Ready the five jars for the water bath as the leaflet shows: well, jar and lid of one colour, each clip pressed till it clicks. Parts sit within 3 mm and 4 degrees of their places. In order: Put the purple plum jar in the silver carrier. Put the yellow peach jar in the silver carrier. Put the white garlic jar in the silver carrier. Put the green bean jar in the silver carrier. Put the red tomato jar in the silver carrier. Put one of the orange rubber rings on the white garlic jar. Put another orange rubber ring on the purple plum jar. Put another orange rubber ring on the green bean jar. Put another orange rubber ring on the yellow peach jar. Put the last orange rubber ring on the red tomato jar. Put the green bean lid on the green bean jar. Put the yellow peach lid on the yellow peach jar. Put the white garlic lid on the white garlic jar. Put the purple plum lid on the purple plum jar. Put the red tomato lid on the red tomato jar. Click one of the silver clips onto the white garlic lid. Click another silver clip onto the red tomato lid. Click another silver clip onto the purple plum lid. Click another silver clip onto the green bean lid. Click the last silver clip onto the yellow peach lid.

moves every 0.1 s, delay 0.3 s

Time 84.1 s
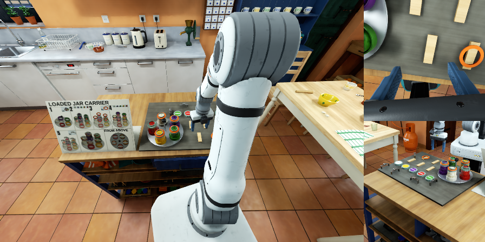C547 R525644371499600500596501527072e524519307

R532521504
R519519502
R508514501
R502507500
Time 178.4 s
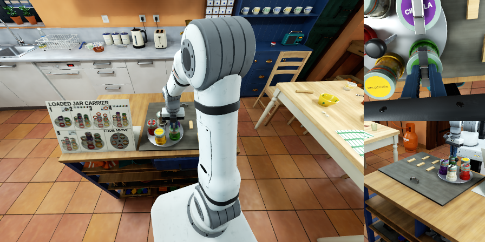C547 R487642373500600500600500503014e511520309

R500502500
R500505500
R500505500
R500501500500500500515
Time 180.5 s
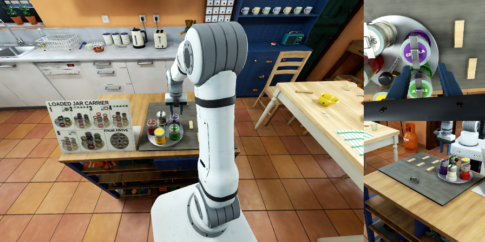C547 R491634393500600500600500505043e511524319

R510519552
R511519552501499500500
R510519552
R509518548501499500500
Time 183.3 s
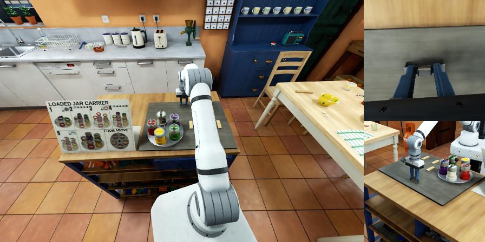C547 R501661447500600500600500508024e512565363

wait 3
R501496499
R501489499
R500478499
R498467498
R497465495500498500500
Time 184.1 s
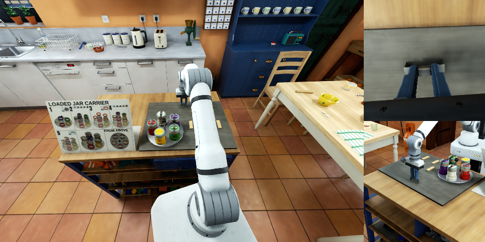C547 R501661446500600500600500508021e512564362

R497473493500496500500
R498485493500496500500
R499494497
R499498499499499500500
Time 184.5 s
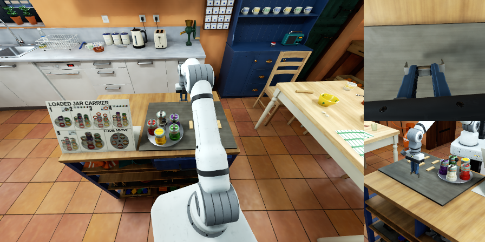C547 R501649445500600500600500509021e512559359

hold
R500500500
hold
R500495498501497500500
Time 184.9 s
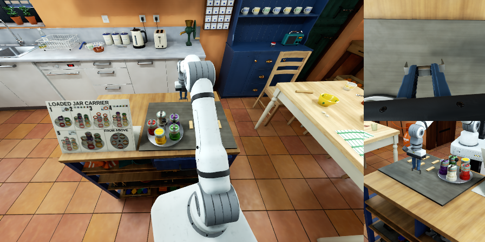C547 R500645444500600500599500513021e512556357

R498487494500492500500
R494480485500487500500
R489477474500483500500
R485479466500481500500
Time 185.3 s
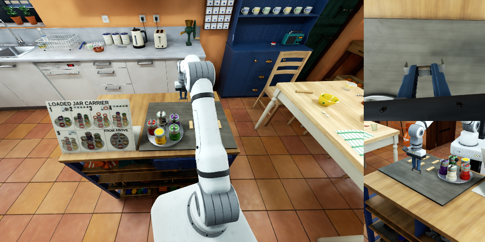C547 R500645443500600500599500515021e512556357

R483482461500480500500
R482487460500480500500
R483489459499481500500
R483491458499481499500
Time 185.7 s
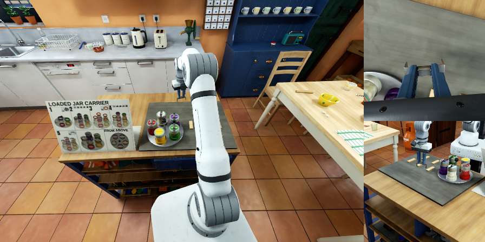C547 R496637434500600500593500537021e511546348

R482492458499480500500
R482492458500480500500
R482491459500481500500
R482491459499481500500
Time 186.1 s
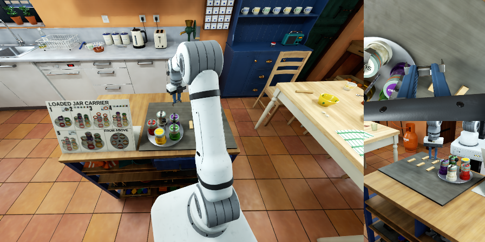C547 R489632417500600500579500561021e509534335

R482492459499480500500
R482493458499480500500
R482493458500481500500
R482495458500481500500
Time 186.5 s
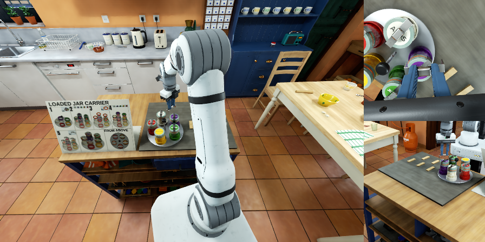C547 R481629400500600500558500581021e507526322

R483498458499481500500
R483504460499480500500
R484511463499480500500
R488516472500483500500
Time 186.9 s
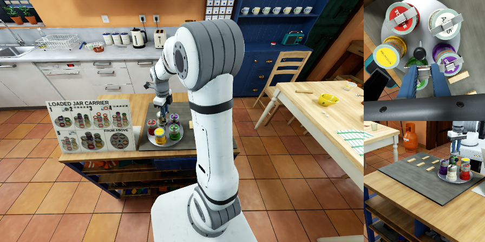C547 R474626382500600501533499594021e508521309

R493518484500486501500
R497514494499491501500
R500507498499496500500
R500501500
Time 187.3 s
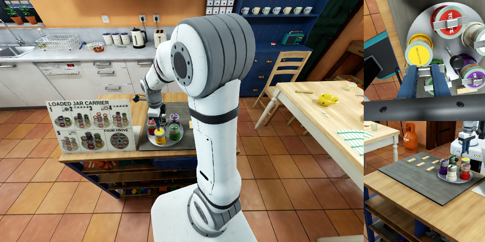C547 R467630367501600500506500600021e507519302

hold
hold
R500504500
R500508500
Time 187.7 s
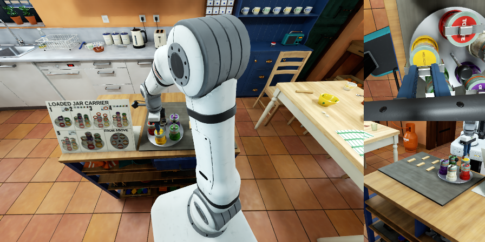C547 R467634365500600500497500600021e506519303

R500510500
R500510500
R500509500
R500509499
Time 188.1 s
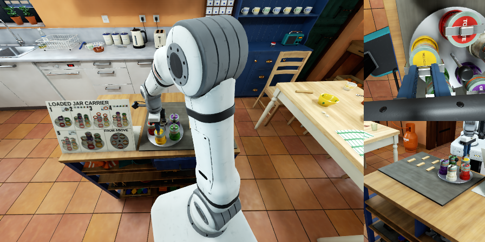C547 R466635365500600500497500600021e505520304

R500510500
R500510500
R500508500
R500505499
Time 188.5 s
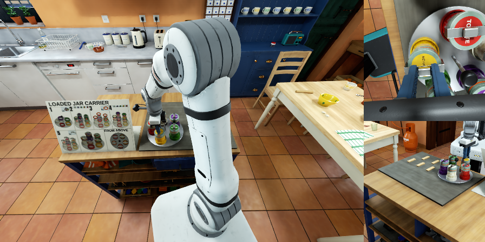C547 R466639365500600500497500600021e504520306

R500504499
R500503500500500500500
R500499499
R500495499
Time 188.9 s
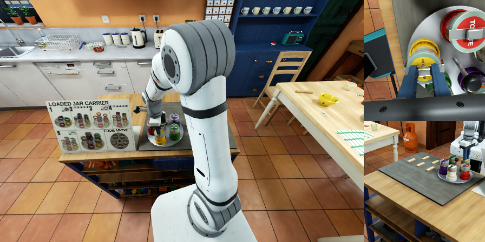C547 R466642365500600500497500600021e503521308

R500494500
hold
hold
R500498500
hold
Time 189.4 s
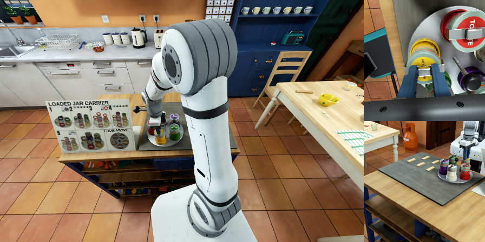C547 R466641365500600500497500600021e504521307

R500499500
R500502500
R500505500
R500504500
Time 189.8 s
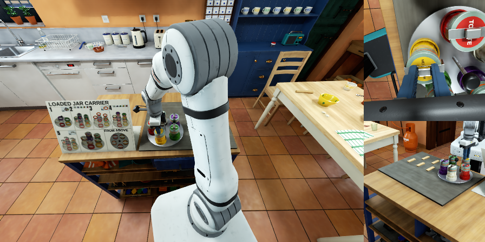C547 R466641365500600500497500600021e504521307

R500501500500500500514
R500501500500500500510
hold
hold
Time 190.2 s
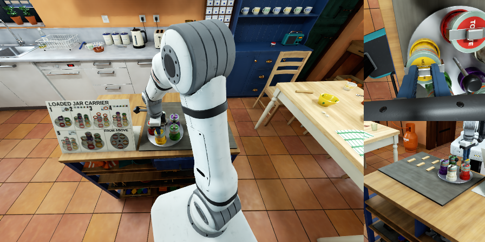C547 R466642365500600500497500600021e503521308

R500499500
R500492500
R500482501500500500540
R502472501500500500540
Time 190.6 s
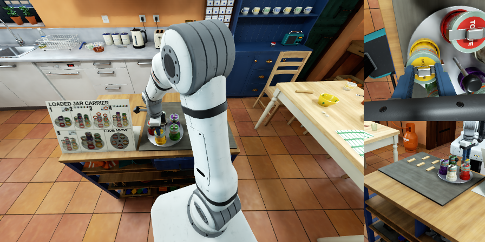C547 R466642365500600500497500600031e503521308

R504466503500500500540
R506464507500500500539
R508464509500500500500
R511466511
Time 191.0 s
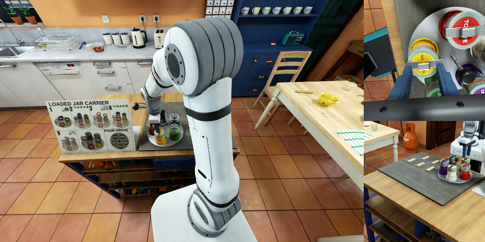C547 R467636366500600500497500600042e505520304

R512468512
R511474511
R508481509
R504490505
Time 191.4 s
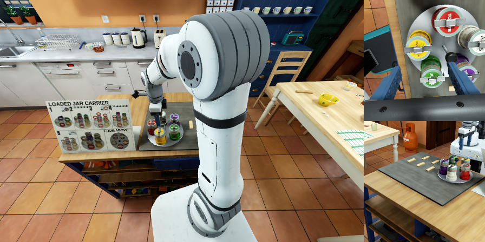C547 R470621369500600500497500600078e510517299

hold
hold
hold
hold
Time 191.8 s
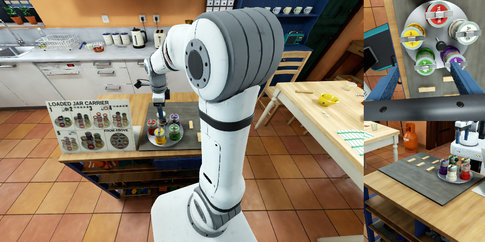C547 R473612373500600500497500600081e512517297

hold
hold
hold
hold
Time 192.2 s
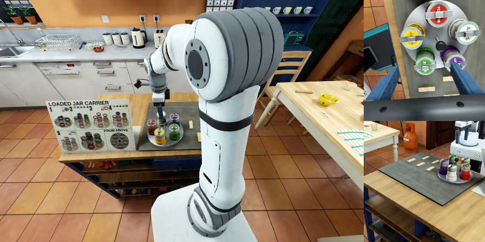C547 R473612373500600500497500600081e512517297

hold
hold
hold
hold
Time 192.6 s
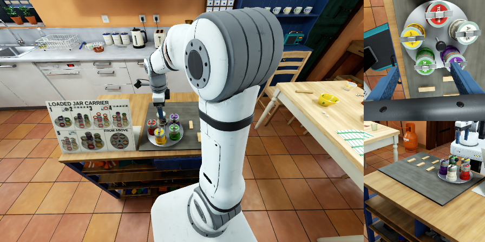C547 R473612373500600500497500600081e512517297

done
